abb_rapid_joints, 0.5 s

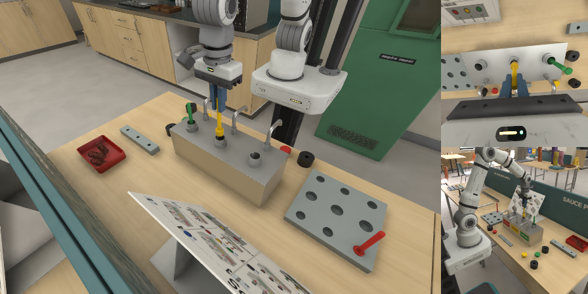R joints -3 22 107 0 52 3, 555 28 265, 0 0 -100, 0 -100 0, 11. Torso joints 580. Base. Camera 903 322 556, -55 -46 -70, -63 78 -2
MoveAbsJ [-3.2,21.7,106.5,0.1,52.0,3.5], vmax, fine, tool0;
g_MoveTo 10.7;
Set_torso [580.2];
Set_base [0.0,0.0,0.0];

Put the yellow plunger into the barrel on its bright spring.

MoveAbsJ [-3.3,22.3,107.0,0.1,51.0,3.5], vmax, fine, tool0;
g_MoveTo 0.0;
